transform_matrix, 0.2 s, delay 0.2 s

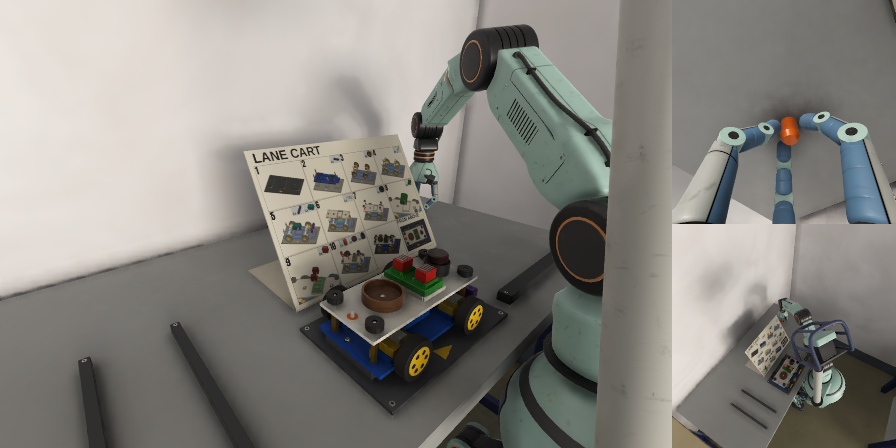R 488 -321 27, 0 0 -100, 94 35 0, 25, tips 0 -12 147, 25 15 146, -18 10 146. Base. Camera -90 510 360, 71 -60 -37, -65 -76 0
matrix: -0.352 0.936 0.002 0.488 0.936 0.352 -0.001 -0.321 -0.002 0.001 -1.000 0.027; gripper: 0.025; thumb: 0.000 -0.012 0.147; index: 0.025 0.015 0.146; middle: -0.018 0.010 0.146
base: 0.000 0.000 0.000

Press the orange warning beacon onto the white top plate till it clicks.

gripper: 0.016; thumb: 0.000 -0.004 0.147; middle: -0.013 0.008 0.146
